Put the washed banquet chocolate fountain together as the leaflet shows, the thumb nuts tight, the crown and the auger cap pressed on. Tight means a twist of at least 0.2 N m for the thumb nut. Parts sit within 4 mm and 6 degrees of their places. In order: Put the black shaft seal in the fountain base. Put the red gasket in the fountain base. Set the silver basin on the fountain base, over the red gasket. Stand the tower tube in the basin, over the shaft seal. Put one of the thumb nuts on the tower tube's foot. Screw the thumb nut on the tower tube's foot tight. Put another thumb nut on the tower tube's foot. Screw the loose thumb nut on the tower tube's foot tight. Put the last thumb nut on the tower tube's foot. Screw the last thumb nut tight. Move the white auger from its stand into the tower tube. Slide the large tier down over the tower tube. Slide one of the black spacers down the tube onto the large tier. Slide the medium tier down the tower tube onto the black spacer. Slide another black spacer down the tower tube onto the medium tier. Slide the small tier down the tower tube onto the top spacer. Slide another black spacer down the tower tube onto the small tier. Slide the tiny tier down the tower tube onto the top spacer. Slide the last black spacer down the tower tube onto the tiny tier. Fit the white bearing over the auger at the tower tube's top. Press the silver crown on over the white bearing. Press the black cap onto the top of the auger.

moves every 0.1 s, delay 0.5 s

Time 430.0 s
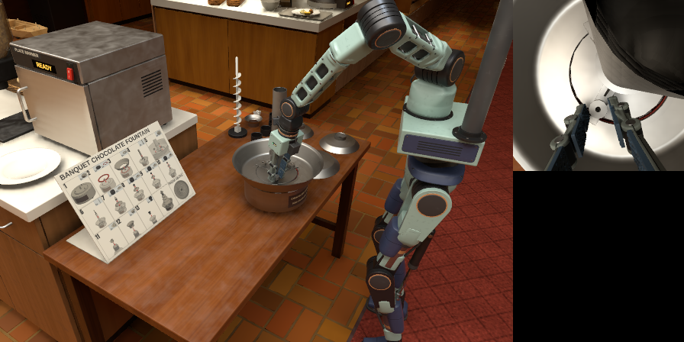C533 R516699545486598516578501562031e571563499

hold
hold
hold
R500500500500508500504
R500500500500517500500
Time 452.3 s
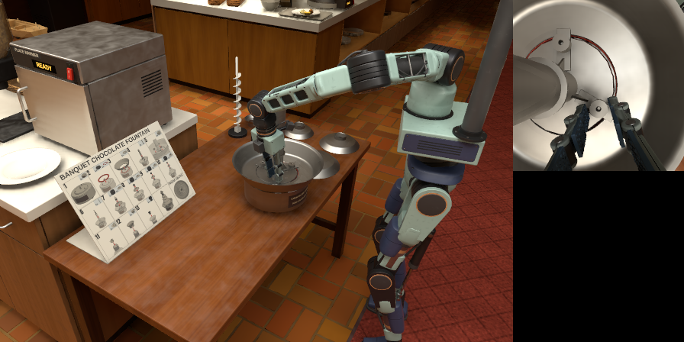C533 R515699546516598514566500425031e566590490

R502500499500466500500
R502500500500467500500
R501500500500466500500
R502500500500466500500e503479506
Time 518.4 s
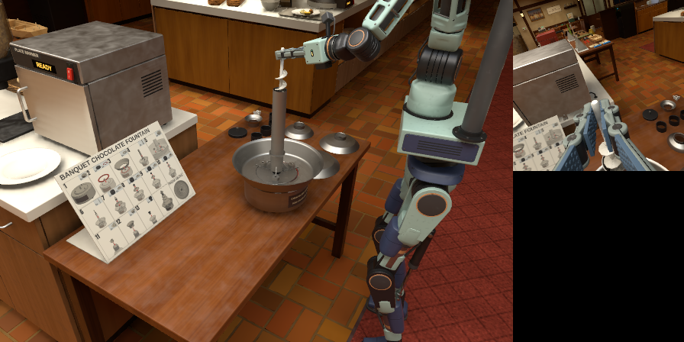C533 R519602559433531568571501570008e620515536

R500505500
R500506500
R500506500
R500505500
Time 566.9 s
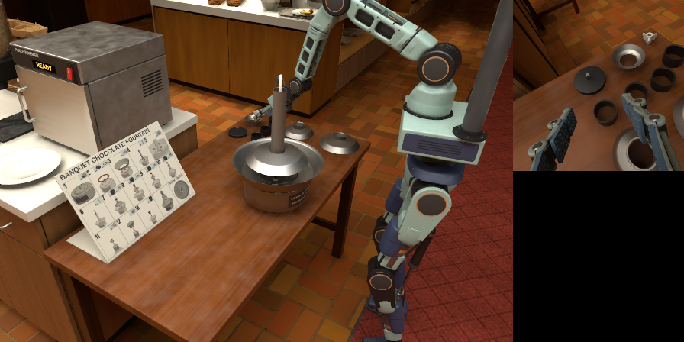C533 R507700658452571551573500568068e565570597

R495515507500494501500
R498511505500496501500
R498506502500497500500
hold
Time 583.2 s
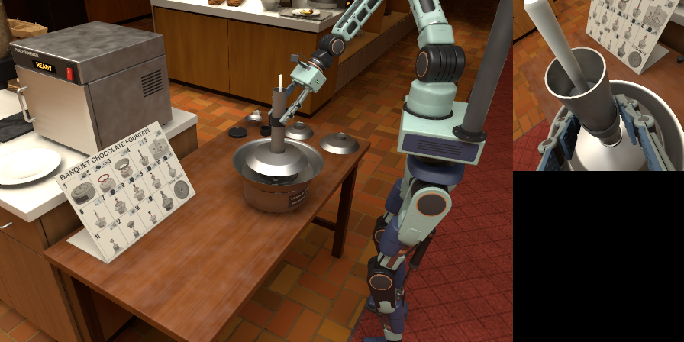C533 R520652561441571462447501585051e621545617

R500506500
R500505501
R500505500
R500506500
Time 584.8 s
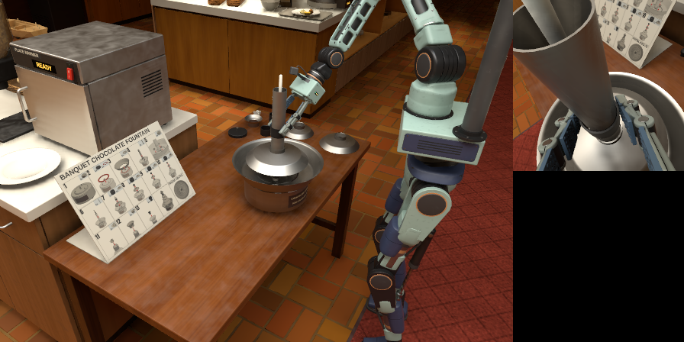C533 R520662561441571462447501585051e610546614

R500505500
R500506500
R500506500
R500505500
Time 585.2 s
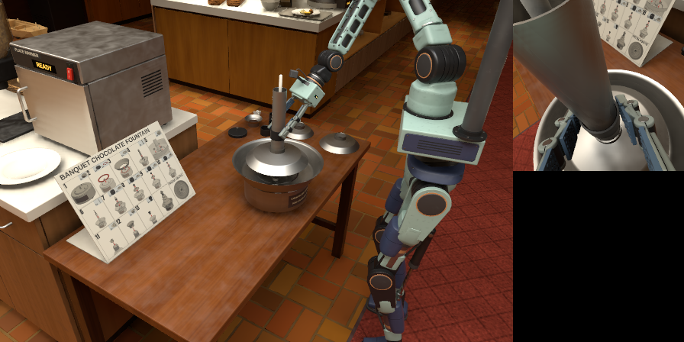C533 R520665561441571462447501585051e608546613

R500505500
R500506501
R500506501
R500506500
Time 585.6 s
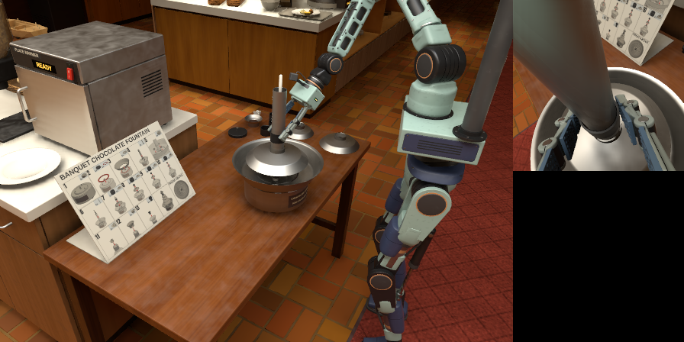C533 R520667561441571462447501585051e605547613

R500506500
R500505500
R500503500
R500503499
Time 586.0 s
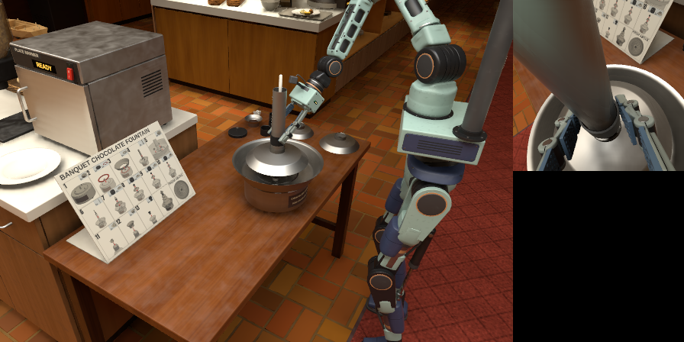C533 R520670561441571462447501585051e603548613

R500503499
R500503500
R500502500
R501503500
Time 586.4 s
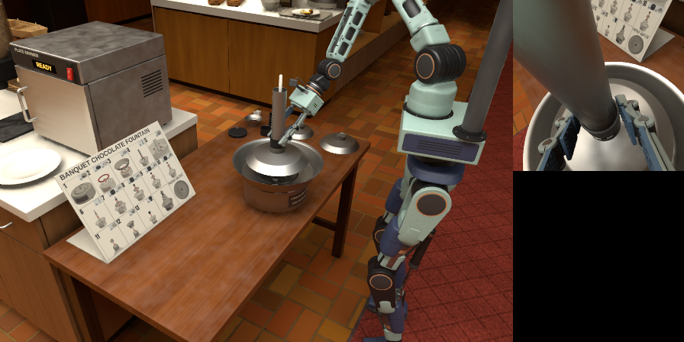C533 R520672561441571462447501585051e601549613

R501504500
R500500500
hold
hold
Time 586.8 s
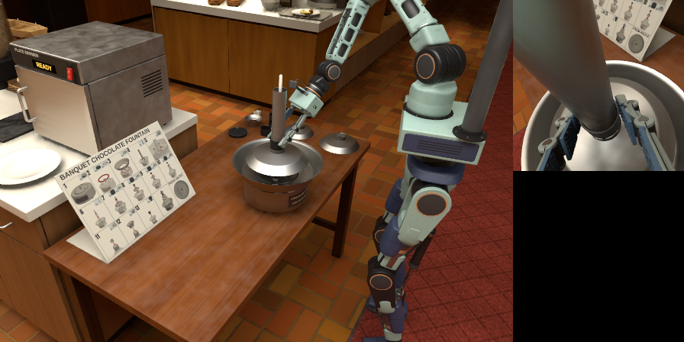C533 R519673561441571462447501585051e600550613

hold
hold
hold
R500500500500500500520
hold
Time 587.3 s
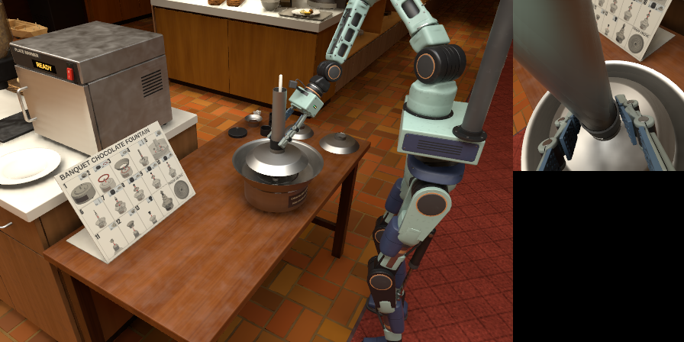C533 R519673561441571462447501585051e600549613

hold
hold
hold
hold
hold
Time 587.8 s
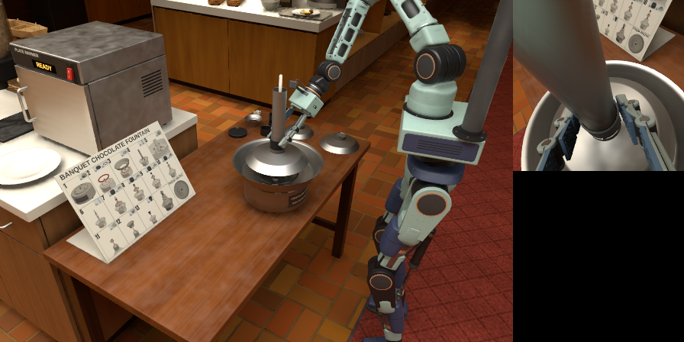C533 R519673561441571462447501585063e600549613

hold
R502499501
R504497502
R506494504
R508491505
R512488508
R515486510
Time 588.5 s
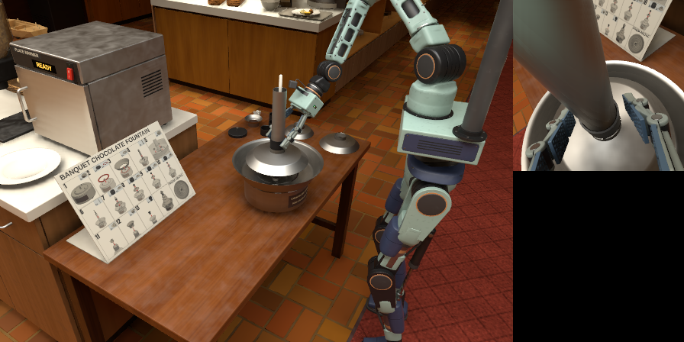C533 R520673561441571462447501585072e600549613

R514486514499501500500
R511487518499502500500
R506489522500504500500
R501492526500505500500
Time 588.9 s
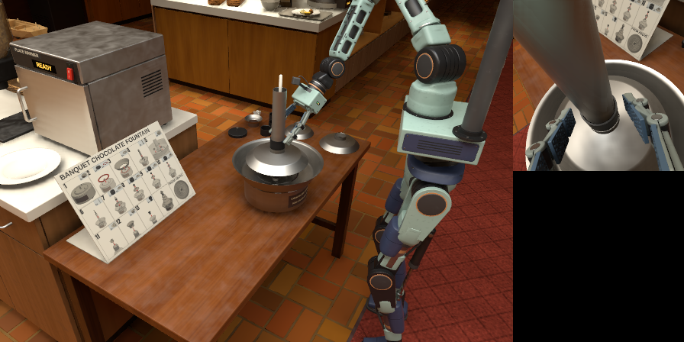C533 R523669564441571462447501585072e608547615

R498497531500507500500
R498501535499510500500
R501504537500511500500
R507505538500512500500
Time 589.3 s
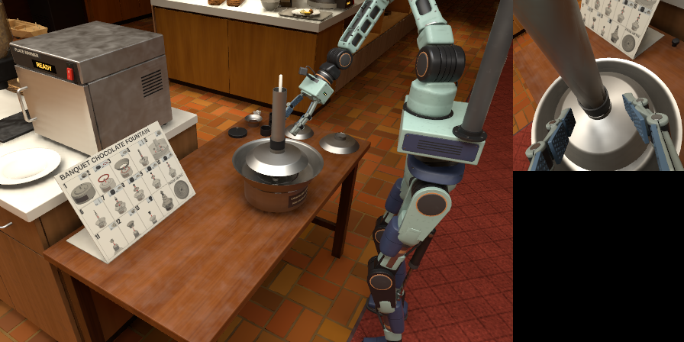C533 R528663571440571464450501587072e625549621

R515508538500513500500
R522510538500513500500
R527511538500513500500
R530512537500514500500
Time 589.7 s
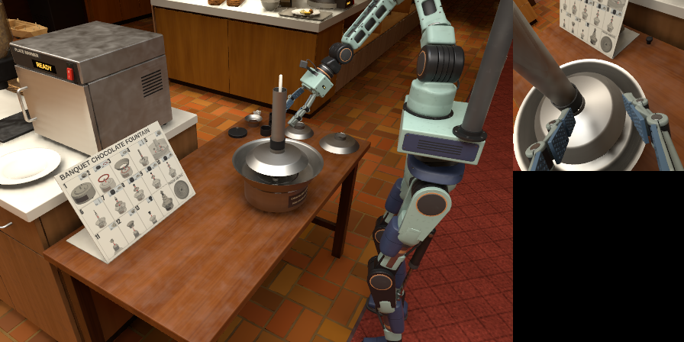C533 R528663586436572472462501592072e633552623

R531513537501514500500
R530513537501513500500
R531513537500513500500
R532514536500514499503
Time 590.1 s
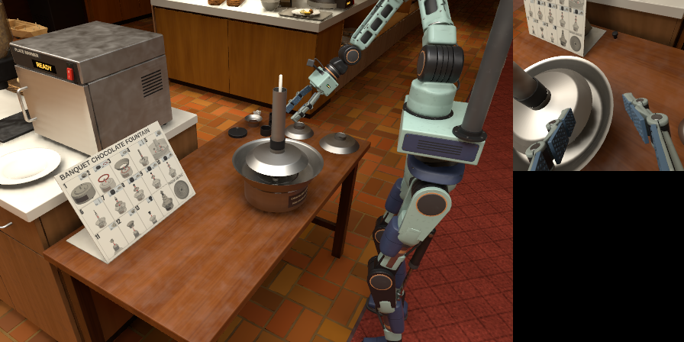C533 R537667602432571485480502598072e638548620

R531516533500513499500
R530518532501512500497
R530520529501512500500
R528521527500511499500
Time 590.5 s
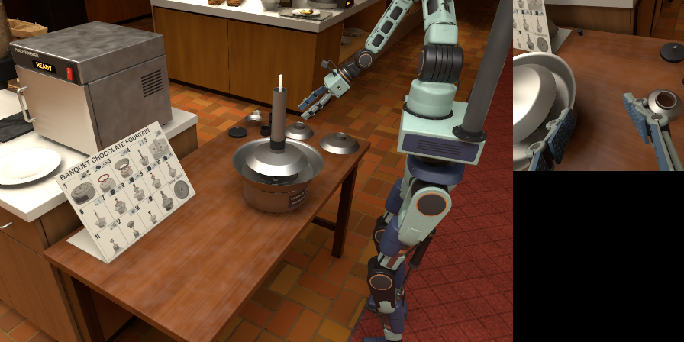C533 R551673618429571499501502600072e643547619

R528522525500511499500
R529524525500511499500
R529523525500511500500
R529523525500511500500
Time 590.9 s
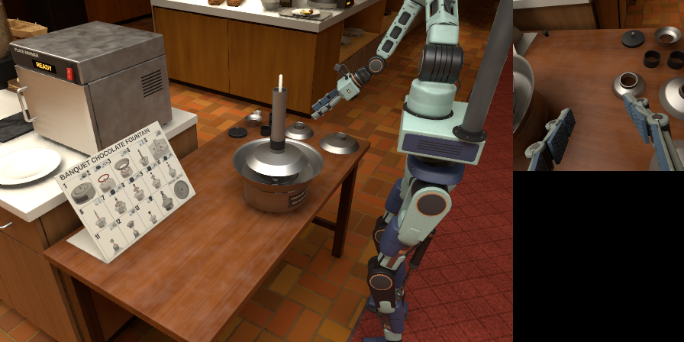C533 R564681632431571513520501598070e648551621

R530523525500511499500
R529523524500511499500
R527523522500510500500
R524522520501509500500
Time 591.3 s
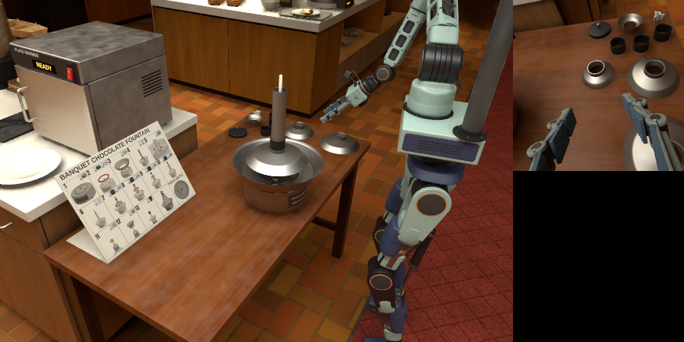C533 R576691643434571524535502594070e653559625

R519523516501507499500
R514523512500505499500e507522506
R509521507500503500500
R506517504500502500500
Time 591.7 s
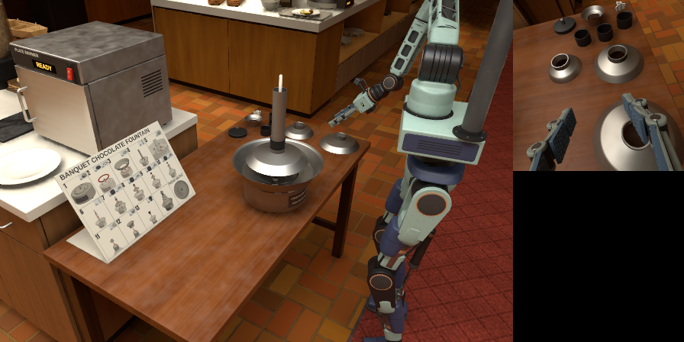C533 R588701653438571533549502587070e659568628

R503513502
R501509501
R500505500
hold
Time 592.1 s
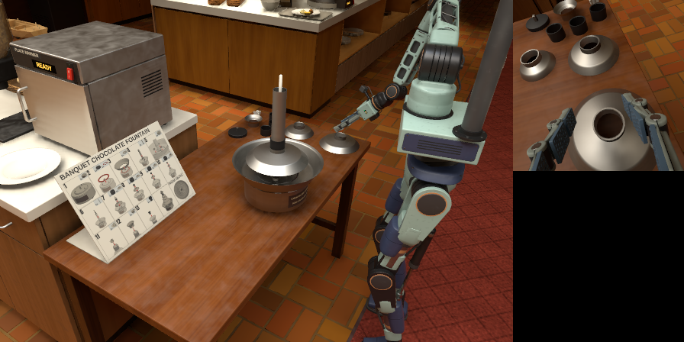C533 R595711659441571538556502583070e662577630

hold
hold
R500501500500500500493
R500503500
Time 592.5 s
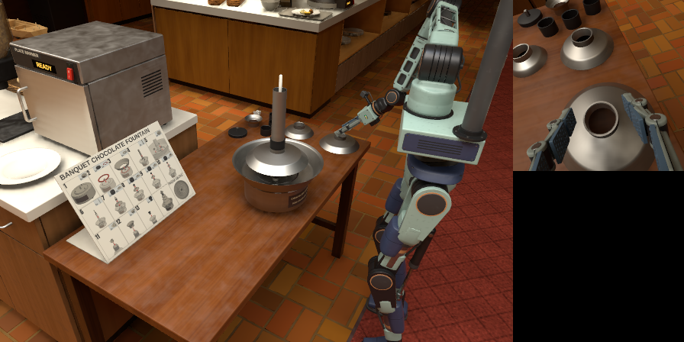C533 R596715659441571539556501583070e662581632

R500505500
R499506499
R499505499
R500505500
R500505500
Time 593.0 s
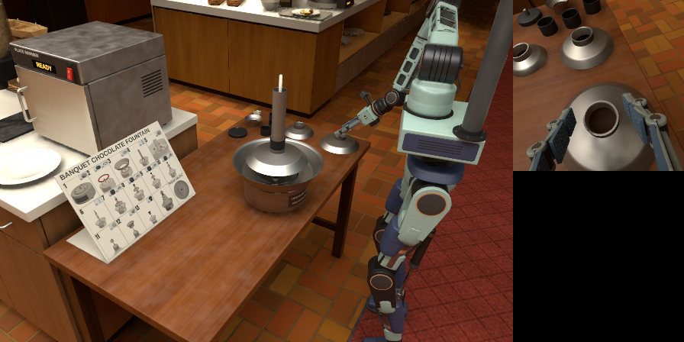C533 R596716659442571539556501583064e662582632

R500505499
R500504499
hold
hold
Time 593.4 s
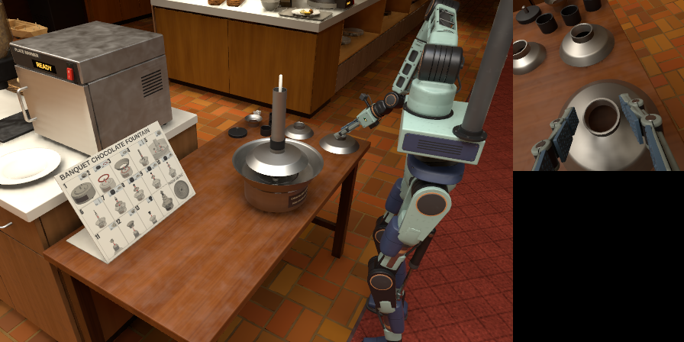C533 R595718659441571539556501583063e662584632

hold
R500500500500500500475
hold
hold
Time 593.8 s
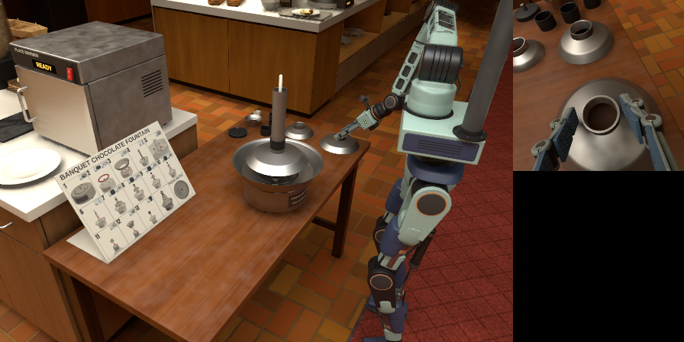C533 R595719659441571539556501583063e661586633

hold
hold
hold
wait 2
R500498500
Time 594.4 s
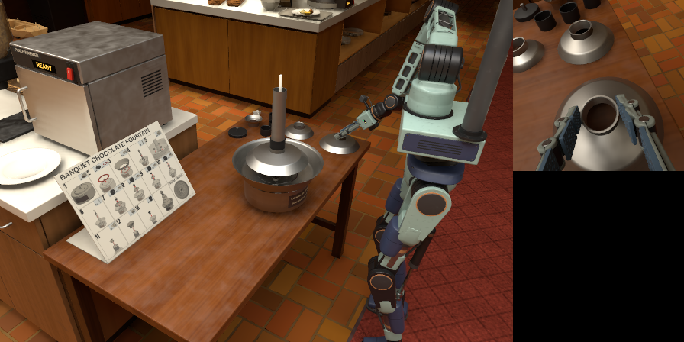C533 R595719659441571539556501583052e661586633

R499497500
R499495500
R500494500
R501492500
R501488500
R499485500
R498483499
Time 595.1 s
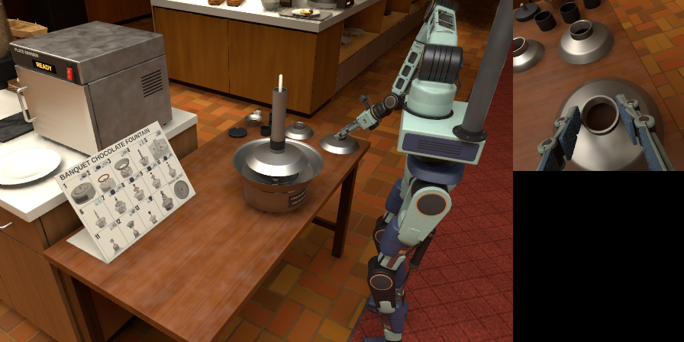C533 R595719659442571539556501583052e661585633

R496480499
R494478497
R492476496500499500500
R489475495
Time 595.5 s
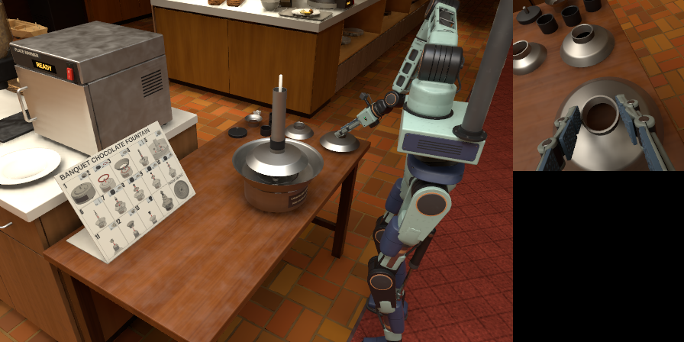C533 R595715659442571539556501583052e661580632

R487474495500498500500
R485473494
R484473494500498501500
R482473493501498501500e493478489
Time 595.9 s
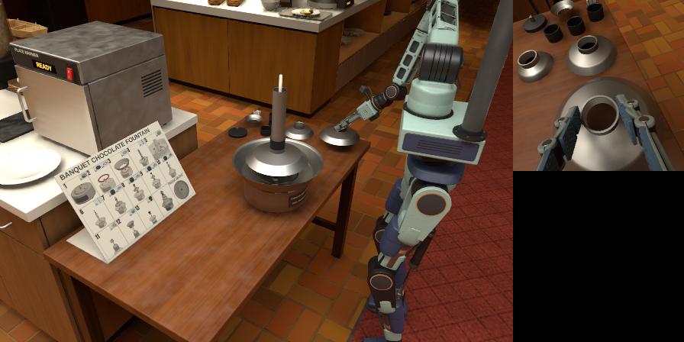C533 R593706658442571539556501583052e659571629

R482473492501498500500
R483473492500498500500
R483473493500497501500
R483473493500497501500
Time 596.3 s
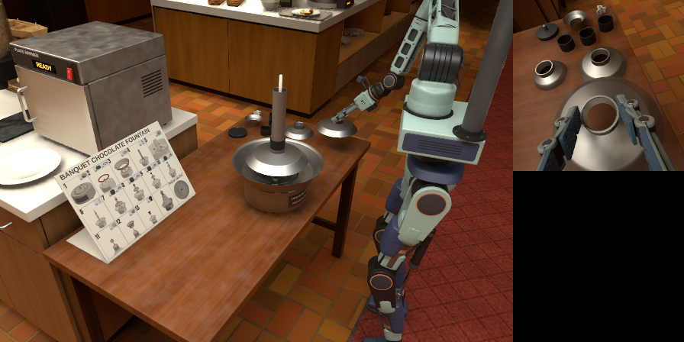C533 R588695655441572537555501584052e654560625

R483473492
R482473492500498500500
R481472492
R482472492500498500500
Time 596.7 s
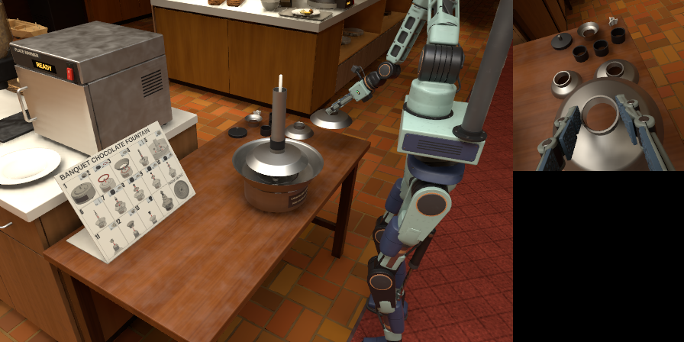C533 R580683652440572536552501585052e650549619

R482472492500498501500
R482472493500498501500
R483473493501497500500
R483473492
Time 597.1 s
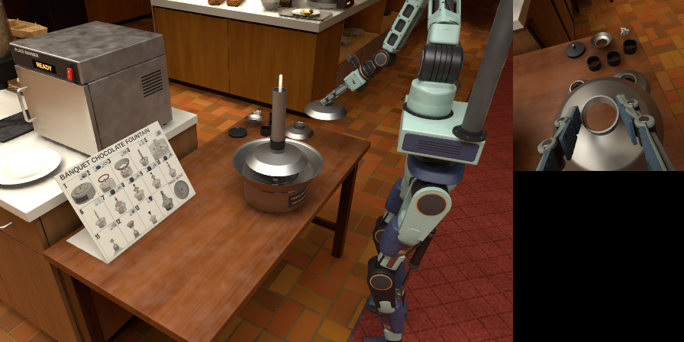C533 R572671649439572534549501587052e646539611

R482472492500498501500
R482472493500498501500
R483472492500496501500
R483474489500495501500
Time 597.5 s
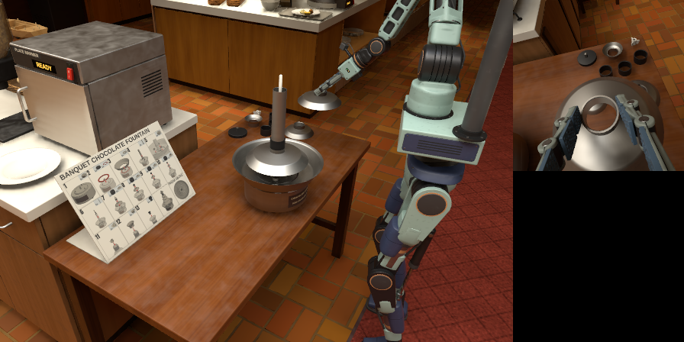C533 R564659646438572532547501588052e643531602

R484475487500494501500
R484477485500492501500
R484477484500490501500
R484477483500489501500
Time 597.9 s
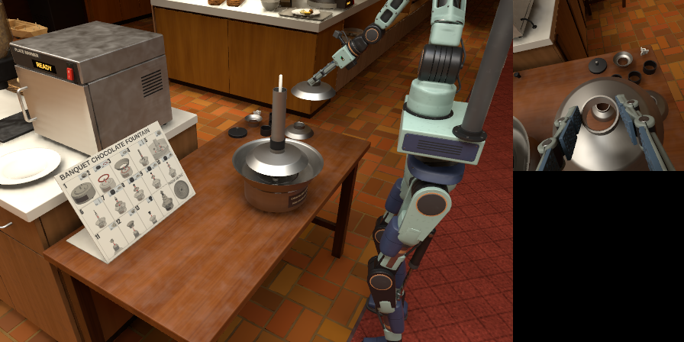C533 R556647642437572530544501590052e645526594

R484477480500488501500e533525519
R485478478500486501500
R485478477500485501500
R486479478500486502500
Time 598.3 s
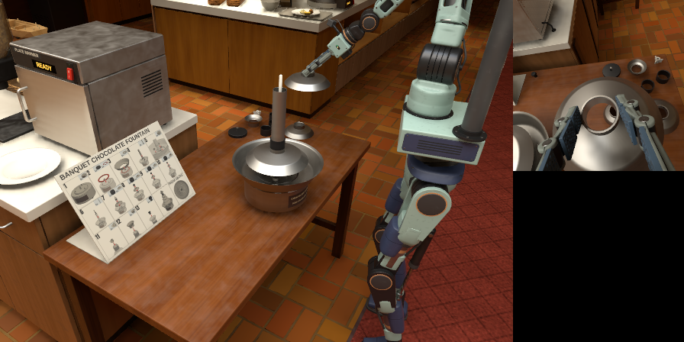C533 R549637636435572523534501594052e656528594

R485480477500486501500
R484480477500486501500
R485479477499485501500
R486479477499486501500
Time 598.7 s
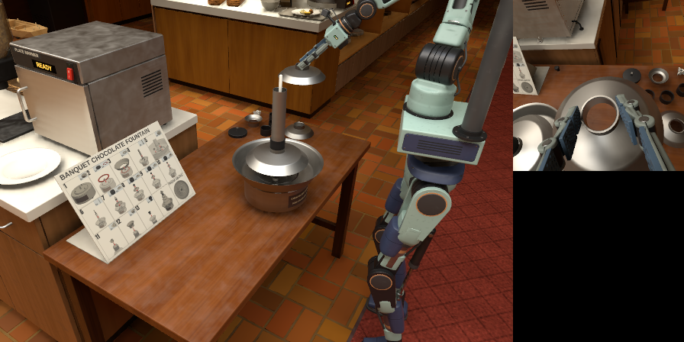C533 R543627627432572510516501599052e669540603

R486478477500486501500
R486479477500486501500
R487479478500486500500
R487480477500486500500
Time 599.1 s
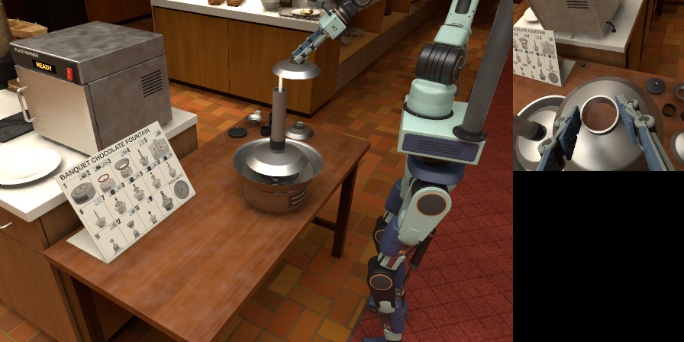C533 R536618617431572496494501600052e670551612

R487481476500487501500
R488483475500488501500
R490485475500490501500
R491488474500492500500
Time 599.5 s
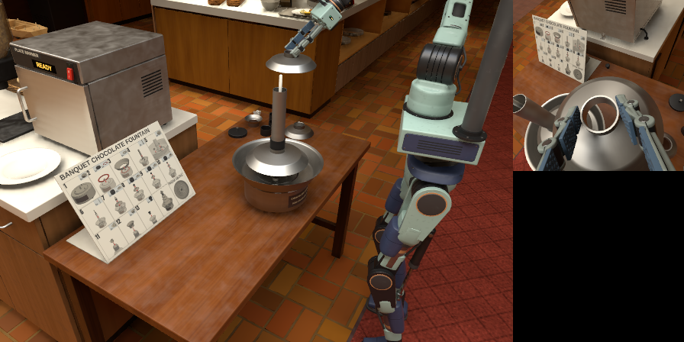C533 R531609608433572480473501596052e664557620

R493491473500494500500
R494493472499495501500
R496496471499497501500
R496498471e491492496
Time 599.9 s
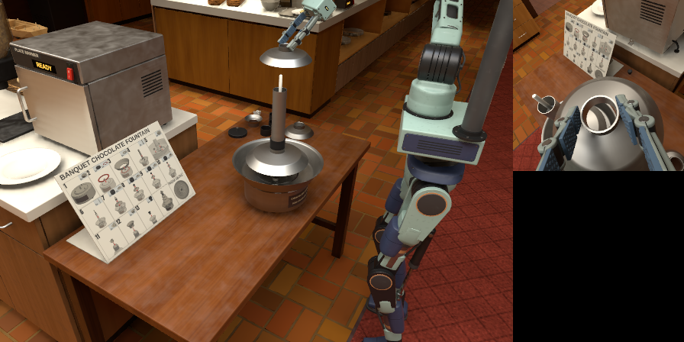C533 R525601597438572468455501589052e655558624

R497500469
R497500470
R498500472500499500500
R499500475
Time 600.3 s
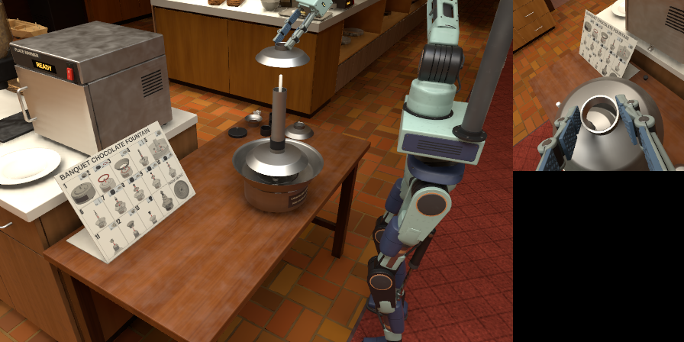C533 R522598585441571462447501585052e650556624

R499500480
R500500484
R500499488
R499499491
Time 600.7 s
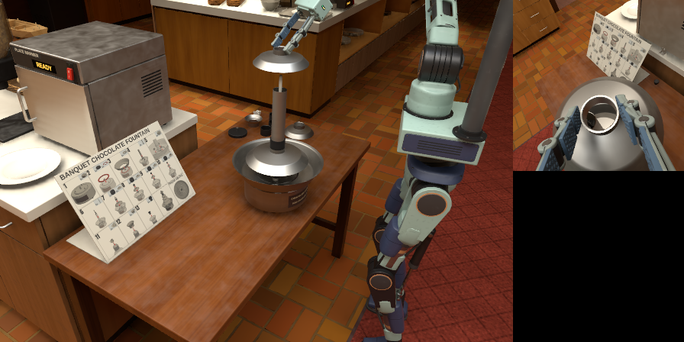C533 R521598572441571462447501585052e646550620

hold
hold
R501499501
hold
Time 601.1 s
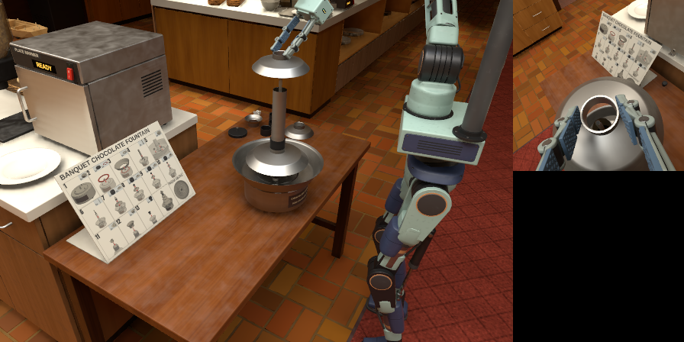C533 R520598564441572462446501584052e644546618

hold
hold
R500501500
R500504499
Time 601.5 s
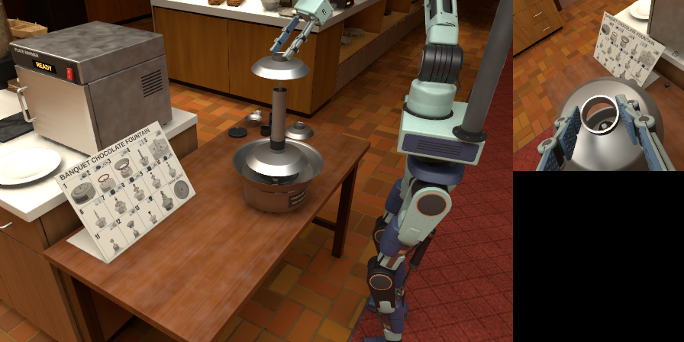C533 R520598562441572462446501584052e644546618

R500507498
R499509499
R499511499
R500513499
R501515498
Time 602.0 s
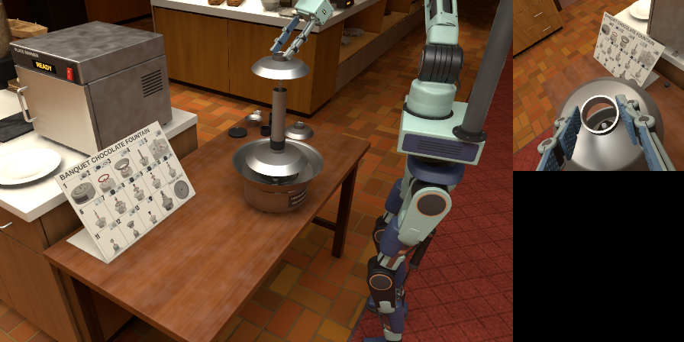C533 R520599562441572462446501584052e644546618

R500516499
R500515500
R500515500
R501515501
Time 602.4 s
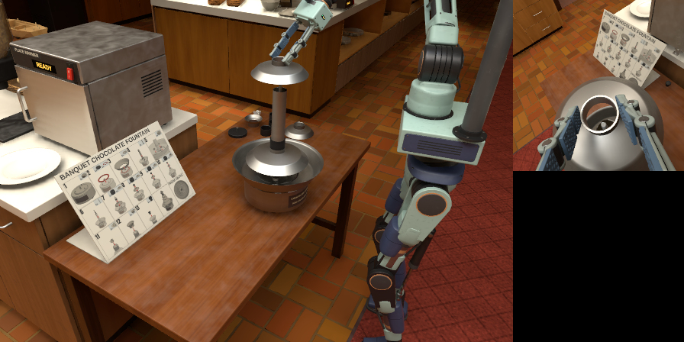C533 R519603561441571462446501584052e643546618

R501516501
R501514500
R500511500
R501508500
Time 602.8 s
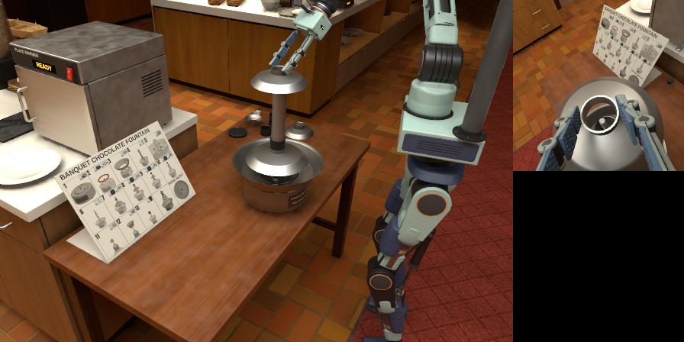C533 R519611561441571462446501584052e641546618

R501505500
hold
R500500500
hold
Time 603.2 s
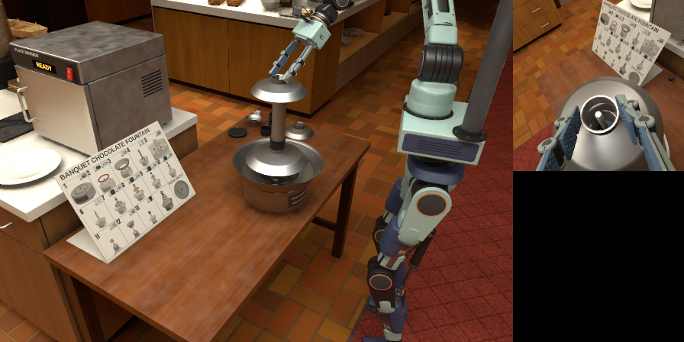C533 R519617561441571462446501584052e640547619

hold
hold
R501500501
hold
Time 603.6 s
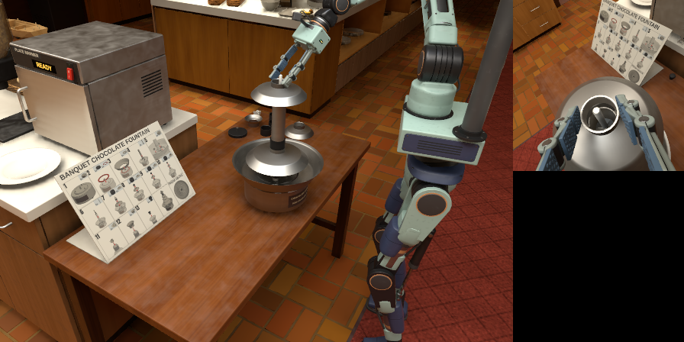C533 R519620561441572462446501584052e639546618

R502501502
hold
R501500501
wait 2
R501500500
R501502500
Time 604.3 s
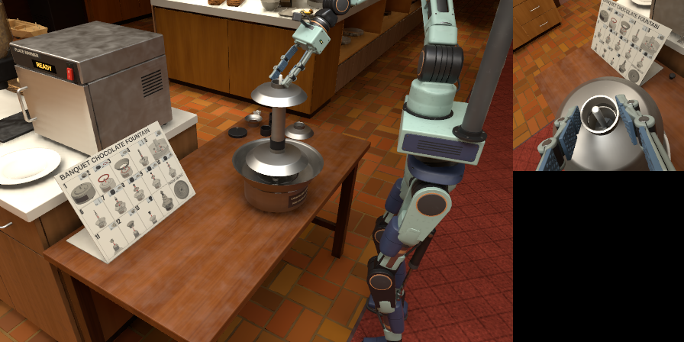C533 R520620562441572462446501584052e640547619

R501503500
R501503499
R501504499
R501504500
R500503501
R500503500
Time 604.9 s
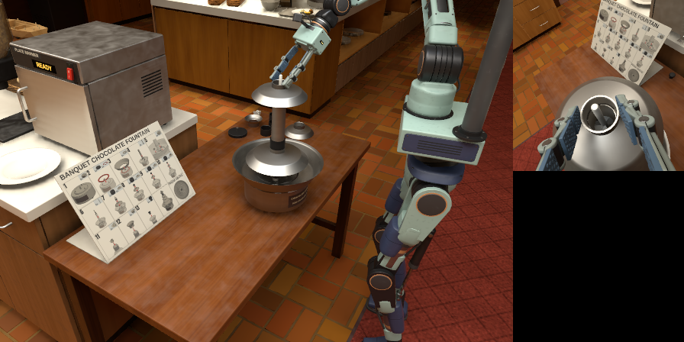C533 R520621562441572462446501584052e640547619

R500504500
R501504500
R501504500
R500503500
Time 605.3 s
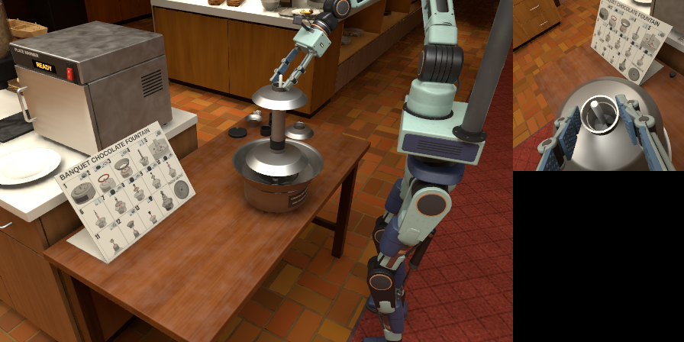C533 R520623562441572462446501584052e639547619

R500503500
R500504500
R501504500
R501504500
